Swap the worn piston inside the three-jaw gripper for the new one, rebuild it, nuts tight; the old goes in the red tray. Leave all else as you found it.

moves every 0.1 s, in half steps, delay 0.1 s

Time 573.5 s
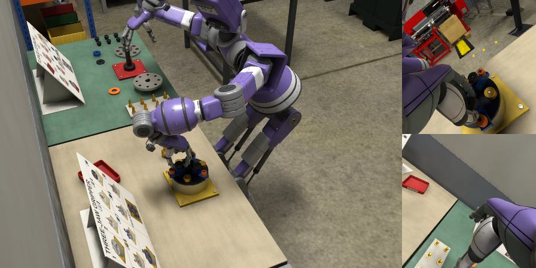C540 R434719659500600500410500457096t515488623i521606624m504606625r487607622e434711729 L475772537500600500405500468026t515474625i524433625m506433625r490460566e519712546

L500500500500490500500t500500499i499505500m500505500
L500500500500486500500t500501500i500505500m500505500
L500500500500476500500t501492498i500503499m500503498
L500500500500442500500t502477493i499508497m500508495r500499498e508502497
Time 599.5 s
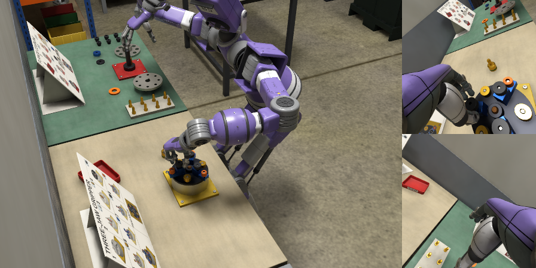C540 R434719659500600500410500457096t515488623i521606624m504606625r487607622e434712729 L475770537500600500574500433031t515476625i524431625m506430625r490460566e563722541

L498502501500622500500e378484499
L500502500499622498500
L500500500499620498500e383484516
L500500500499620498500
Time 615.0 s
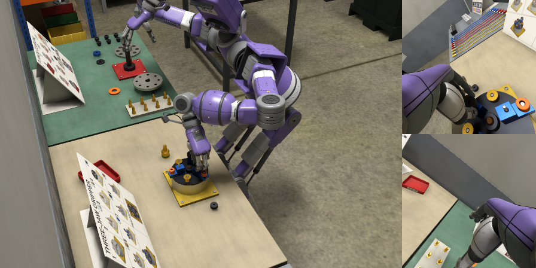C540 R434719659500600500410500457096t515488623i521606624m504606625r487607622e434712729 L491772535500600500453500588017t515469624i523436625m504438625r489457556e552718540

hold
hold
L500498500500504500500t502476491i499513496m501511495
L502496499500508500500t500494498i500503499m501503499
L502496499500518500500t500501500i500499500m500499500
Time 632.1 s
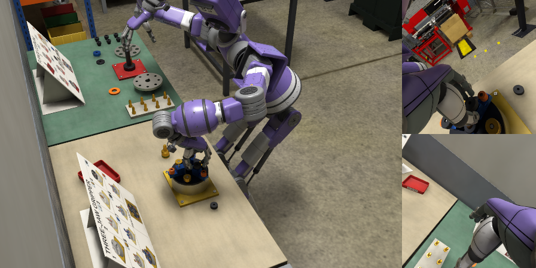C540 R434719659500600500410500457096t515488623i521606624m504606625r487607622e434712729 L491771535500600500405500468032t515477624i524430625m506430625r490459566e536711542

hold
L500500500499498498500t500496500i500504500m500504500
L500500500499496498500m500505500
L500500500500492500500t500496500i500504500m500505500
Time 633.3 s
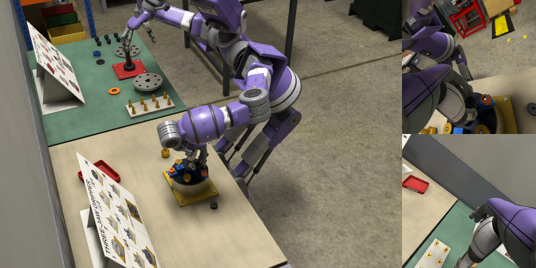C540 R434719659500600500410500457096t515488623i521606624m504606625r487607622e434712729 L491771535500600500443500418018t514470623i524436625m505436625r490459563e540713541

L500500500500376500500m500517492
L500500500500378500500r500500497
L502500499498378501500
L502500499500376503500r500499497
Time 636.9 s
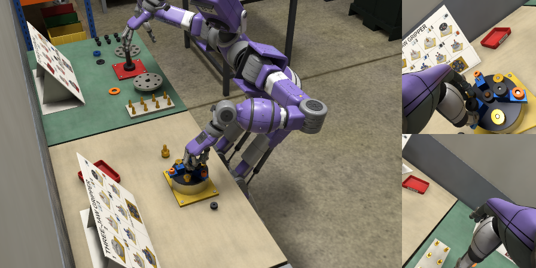C540 R434719659500600500410500457096t515488623i521606624m504606625r487607622e434711729 L492770535501600500594499535032t515477624i524430626m506430625r490460565e588732550

L497500500501606502500r500500501
L497500500501614502500
L499500498501620502500
L500500500500622500500
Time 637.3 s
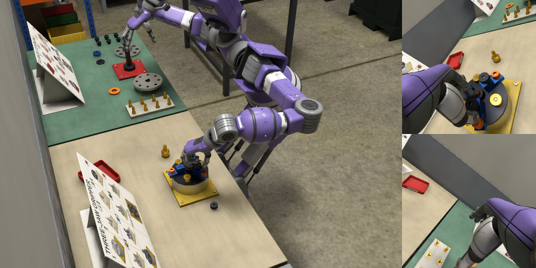C540 R434719659500600500410500457096t515488623i521606624m504606625r487607622e434711729 L492770535500600500592500461031t515476624i524430626m506430625r490460566e582728546

Re502500499 L498500501500620500500e395460470
L498500501500620500500
L499498498499622498500
L500502500499622496500
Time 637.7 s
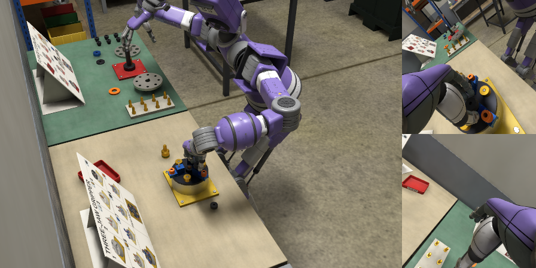C540 R434719659500600500410500457096t515488623i521606624m504606625r487607622e434711729 L491770535499600500531500405031t515476624i524430626m506430625r490460566e562721540

L500502500498620497500e407478502
L500500500499620498500
L500500500499622498500e436472509
L500504503498622497500e453464511
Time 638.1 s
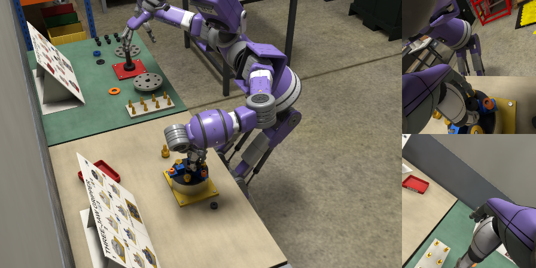C540 R434719659500600500410500457096t515488623i521606624m504606625r487607622e434712729 L491770535499600501448500415031t515476624i524430626m506430625r490460566e543717540

L500504500496604498500e470462511
L500502500499560498500
L502502499499520498500
hold
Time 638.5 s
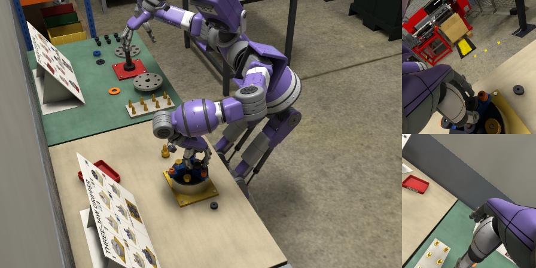C540 R434719659500600500410500457096t515488623i521606624m504606625r487607622e434711729 L491771535500600501405500467031t515476624i524430626m506430625r490460566e536711542

L500500500
Lt500496500i500505500m500504500
L500500500500498500500i500506500m500505500
L500500500500494500500t500496500i500506500m500505500
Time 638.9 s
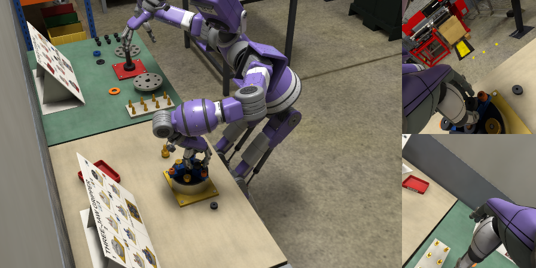C540 R434719659500600500410500457096t515488623i521606624m504606625r487607622e434711729 L491771535500600500405500468030t515475624i524431626m506431625r490460566e536711542

L500500500500492500500t500496500i500506500m500505500
L500500500500490500500t500501500i499501500m500505500
L499500498500486500500t500496499i499503499m500502499
L499500498500468500500t502482495i498509497m500507497r500500498
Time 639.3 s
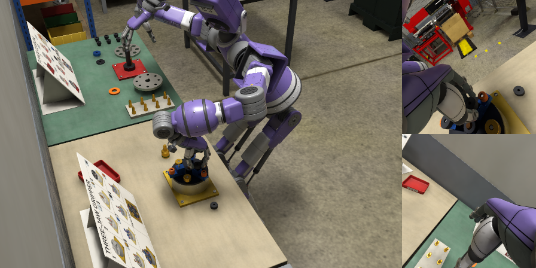C540 R434719659500600500410500457096t515488623i521606624m504606625r487607622e434711729 L491771535500600500407500464022t515473625i524436626m506436626r490460566e536711542

L500500500500428500500t503472491i498513496m499510495r500500497e515508496
L502500499500394500500t503474491i498513496m499511495
L502500499500380500500t504473490i498516495m499513494r500500497e551508493
L500500500500380500500t505471488i497517494m500515493r500500497
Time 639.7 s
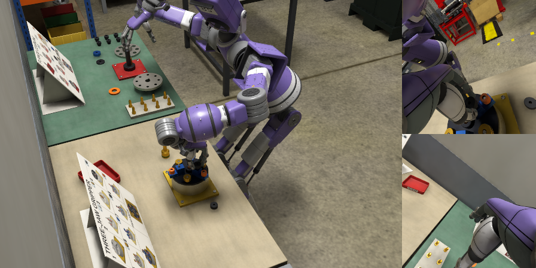C540 R434719659500600500410500457096t515488623i521606624m504606625r487607622e434711729 L491771535500600500433500426019t514470624i524437626m506436625r490460563e539713541

L500498500500380500500t506467486i497519493m500516493
L502498499500380503500t506466484i496520492m500517492r500500497
L502500499500378503500
L502500499501376502500t506466485r500499497
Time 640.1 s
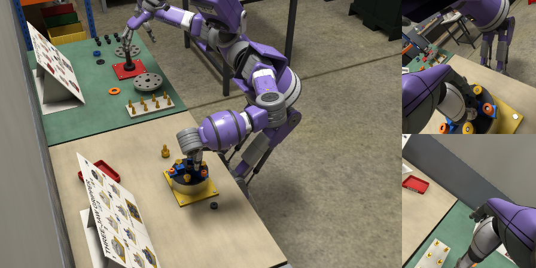C540 R434719659500600500410500457096t515488623i521606624m504606625r487607622e434712729 L491771535501600500511499401018t514470624i525437626m506437625r490460560e555717540

L502500499501376502500
L502500499498378501500
L500500500498384501500r500499499
L500500500500386503500e570528531
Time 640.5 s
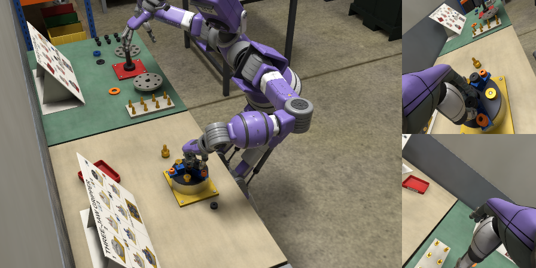C540 R434719659500600500410500457096t515488623i521606624m504606625r487607622e434712729 L491771535501600500583499444018t514470624i525437626m507437625r490459557e577727544

L500500500500392503500
L501500502498398501500t507466484r500499499
L500500500500398500500
L500500500500396500500
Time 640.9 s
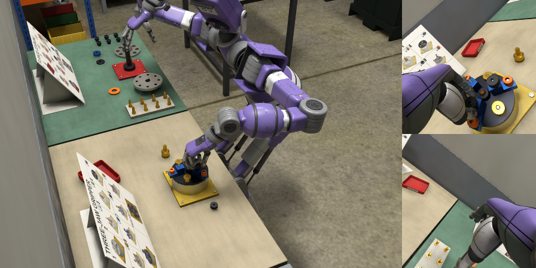C540 R434719659500600500410500457096t515488623i521606624m504606625r487607622e434711729 L492771535501600500598500518018t514470624i525437626m507437625r490458557e588731550

L497500500500392500500
L497500500500384500500
L497500500500378500500
Re502500499 L498502501499378498500e386462462
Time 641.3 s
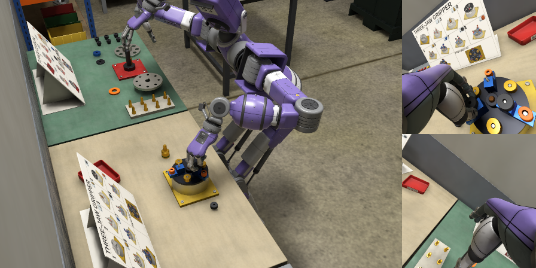C540 R434719659500600500410500457096t515488623i521606624m504606625r487607622e434711729 L492771535500600501558499582018t515470624i525437626m507438625r490457556e581728546

L498500501499376498500
L499500498498378497500e378456481
L497500500499400496500
L499500498499444496500
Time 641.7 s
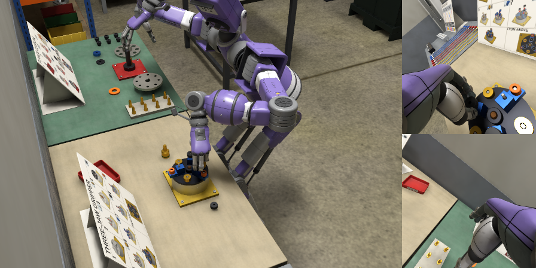C540 R434719659500600500410500457096t515488623i521606624m504606625r487607622e434712729 L491771535499600500476499597018t514470624i524437626m507438624r490457556e559720540

L500500500
hold
hold
L499500498502502499500t504480493i498511496m499509496
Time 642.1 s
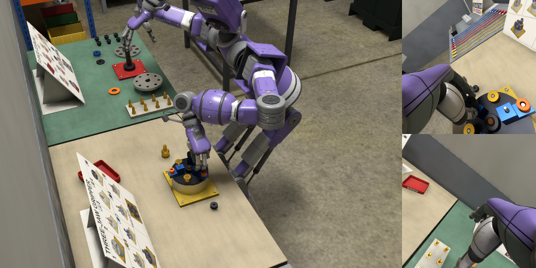C540 R434719659500600500410500457096t515488623i521606624m504606625r487607622e434712729 L491771535500600499453500588018t515470624i524437626m507438625r490457556e552719540

L499498498500508500500t500498500i500501500m500501500
L500498500500518500500t500501500i500499500m500499500
L500496500500534500500t500501500i500498500m501498500
L500498500501568502500t500501500i500498500m500498500
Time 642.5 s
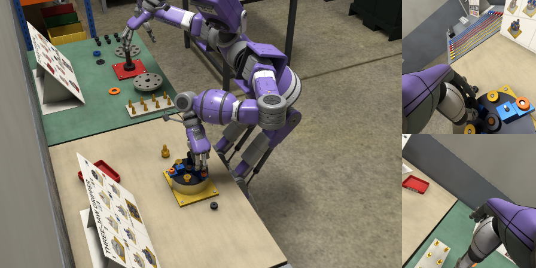C540 R434719659500600500410500457096t515488623i521606624m504606625r487607622e434712729 L491771535500600500458500591021t514472624i525436626m506437625r490457556e553719540

L500498500501600502500t500502500i500498500m500498500
L503498500500618500500t500505500i499495500m500494500r500501503
L502498499500622500500m500494500r500501505
L500500500500620500500t500502500m500497500r500501506
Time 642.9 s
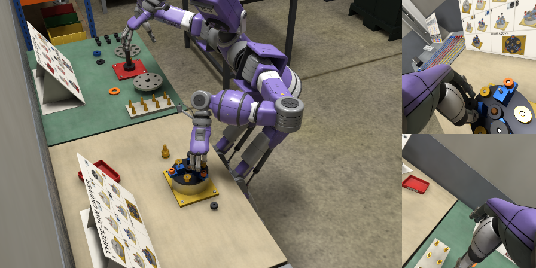C540 R434719659500600500410500457096t515488623i521606624m504606625r487607622e434712729 L491770535500600500518500598027t515475624i525433626m506433625r490458556e570724542

L501500502501614502500r500501506e582538540
L503500500501612502500r500501505
L502500499501610504500
L499500498501606502500
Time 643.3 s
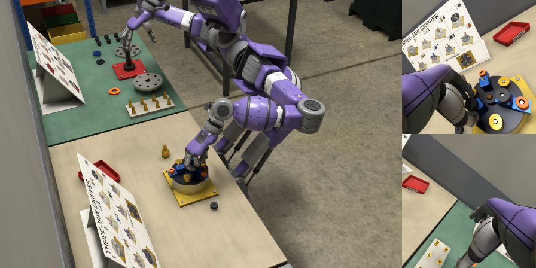C540 R434719659500600500410500457096t515488623i521606624m504606625r487607622e434712729 L492770535501600500585499553032t514477624i524430626m506430625r490459564e587731549

L499500498501606502500
L497500500501608502500
L499500498501614502500r500500501
L499498498503618500500
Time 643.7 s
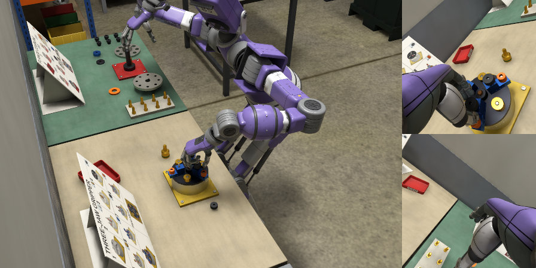C540 R434719659500600500410500457096t515488623i521606624m504606625r487607622e434712729 L492770535501600499598499480032t514477624i524430626m506430625r490459565e585730548

L498500501502620499500e404464466
Re502498503 L498500501500622500500e393458470
L498500501500622500500
L500498500499620498500
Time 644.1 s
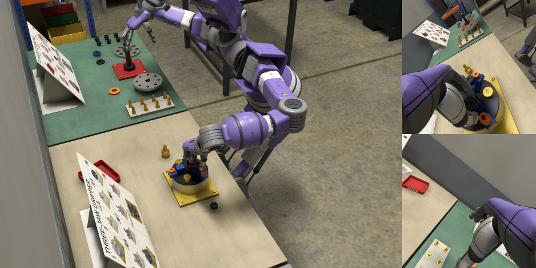C540 R434719659500600500410500457096t515488623i521606624m504606625r487607622e434711729 L491770535499600500550500413032t514477624i524430626m506430625r490459566e567723541

L501500502500622497500e394476494
L500500500500624497500
L500500500498620497500e420484505
L500502500496624498500e436472509
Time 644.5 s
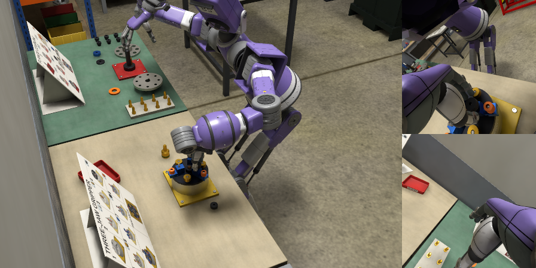C540 R434719659500600500410500457096t515488623i521606624m504606625r487607622e434711729 L491770535499600501468500405032t514477624i524430626m506430625r490459566e547718540

L500504500496620498500e451456513
L502504499498602497500e470464511
L502502499500560497500
L502500499499522498500
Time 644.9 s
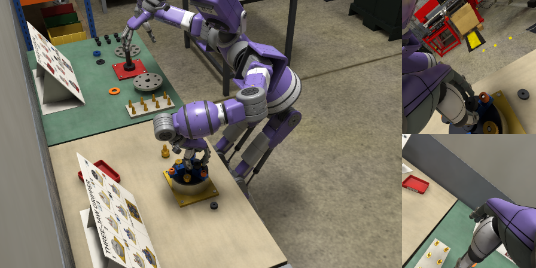C540 R434719659500600500410500457096t515488623i521606624m504606625r487607622e434711729 L491771535500600500409500459032t514477624i524430626m506430625r490459566e536712542

hold
hold
L500500500500496500500t501496500i500506499m500504500
L500500500500494500500t501495500i500507499m500505500
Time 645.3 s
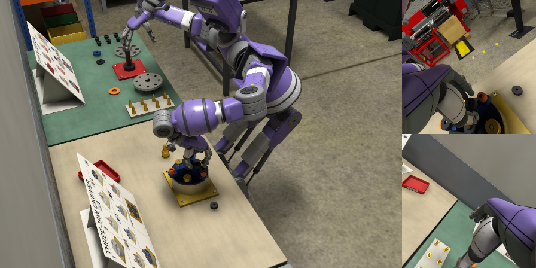C540 R434719659500600500410500457096t515488623i521606624m504606625r487607622e434711729 L491771535500600500405500468032t514477624i524430626m506430625r490459566e536711542

L500502500500492500500i500506500
L500502500500492500500t500496500i500504500m500505500
L500500500500488500500t500501500i500499500m500505500
L500500500500476500500t500499500i500501500m500501500
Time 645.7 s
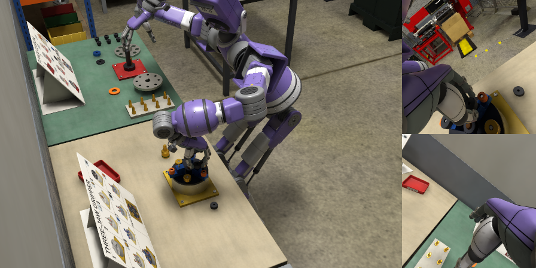C540 R434719659500600500410500457096t515488623i521606624m504606625r487607622e434711729 L491771535500600500407500463023t515473624i524436626m506435625r490459566e536711542

L500500500500440500500t501486496i499507498m499505497r500500498e512502499
L499500498500404500500t503472490i498514495m499511494r500500497
L499500498500386500500t504472490i498514495e543510494
L500498500501380502500t505471489i497515495m500513494r500500497
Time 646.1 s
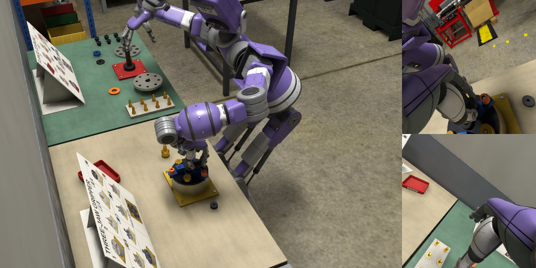C540 R434719659500600500410500457096t515488623i521606624m504606625r487607622e434711729 L491771535500600499428500431019t514471624i524437625m506436625r490459565e538712541

L500498500501382502500t505469487i497516494m500515493r500500497
L500500500501380502500t505467486i496517494m499516493
L500500500500380500500i497518493r500500497
L500500500500378500500
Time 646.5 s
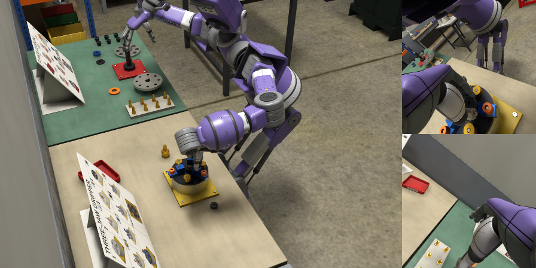C540 R434719659500600500410500457096t515488623i521606624m504606625r487607622e434711729 L491771535500600500504500400018t514470624i524438625m506436625r490459561e554717540

L500500500500382500500t505471488i497516494m500514494r500499497
L502500499500382503500t505468485i496517493m500515493r500499497
L500500500500382503500
L500500500501384502500i497518493r500499498
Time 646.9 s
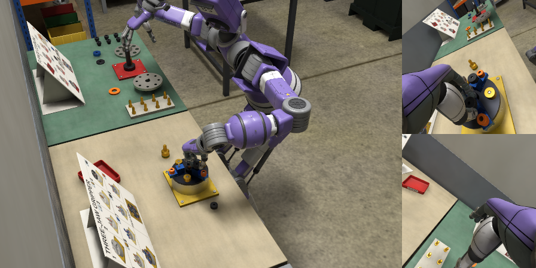C540 R434719659500600500410500457096t515488623i521606624m504606625r487607622e434711729 L491771535501600500578499437018t515470624i524437625m505437624r490458558e576726544

L500500500501388502500t504469486
L500500500500392500500
L500500500500394500500
L500500500500394500500
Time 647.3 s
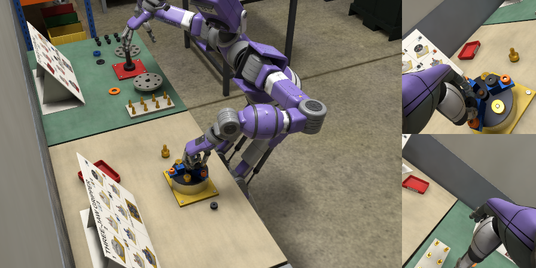C540 R434719659500600500410500457096t515488623i521606624m504606625r487607622e434711729 L491771535501600500599499511018t516469623i524437625m505437624r490458556e588732550

L499498498500390500500
L499496498500384500500
L499498498498382501500
L499498498498380501500
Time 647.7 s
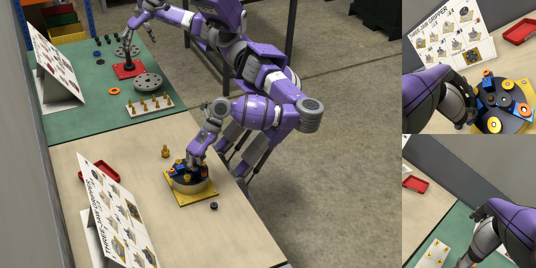C540 R434719659500600500410500457096t515488623i521606624m504606625r487607622e434711729 L492770535500600501563499578018t516469623i524437625m505437624r490458556e583728547

L499498498499396498500
Re502500499 L499498498499442498500e436476484
hold
Lt503470488m501514494r500499500
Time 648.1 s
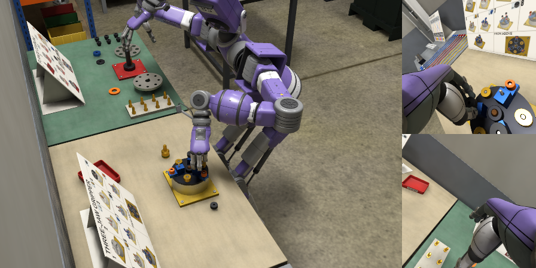C540 R433719659500600500410500457096t515488623i521606624m504606625r487607622e434711729 L491770535499600500501500600018t516469623i524437625m505437624r490458556e565723541

L501502502500500497500t501478492i497514495m501511496
Lt501479493m501510496
hold
L500496500t502478492
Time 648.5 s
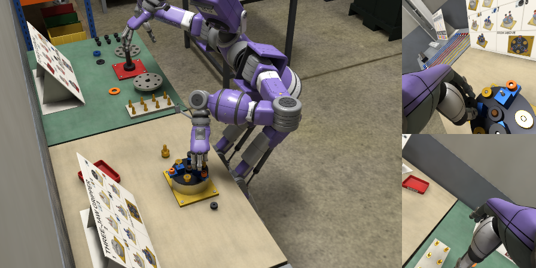C540 R434719659500600500410500457096t515488623i521606624m504606625r487607622e434711729 L491770535500600499500501600019t515470624i524437625m506436625r490457556e565722541

L500484500
L511474494500502500500
L537470479500506500500
L567476463500510500500
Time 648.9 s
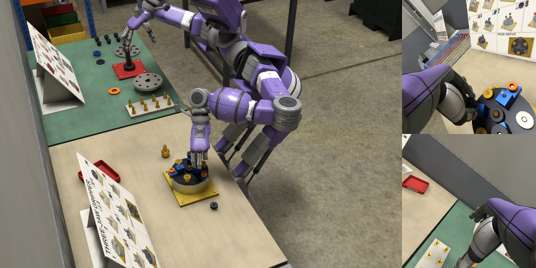C540 R434719659500600500410500457096t515488623i521606624m504606625r487607622e434711729 L492767535500600499500501600019t514470624i524438625m506436625r490457556e565722541

L593488447500514500500t503476491m500511495
L601514444500518500500t504472489i498516494m500513494
L592552446500522500500t504469487i497517493m499515493
L575588456500522500500t505467486i497518493e590550566
